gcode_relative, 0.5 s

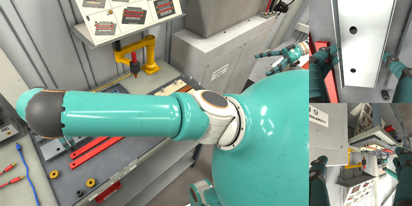R 398 -284 152, 26 79 -56, -95 31 0, 126, tips 0 -75 146, 12 74 147, -12 74 147. L 336 657 25, -6 -3 -100, 93 37 -7, 81, tips 0 51 146, 12 -47 147, -12 -47 147. Base. Camera -146 431 683, 64 -20 -74, -29 -96 0

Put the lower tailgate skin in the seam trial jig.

T2 G91 G1 X-0.2 Y-0.8 Z2.2 A0.0 B0.0 C0.0 S66.3
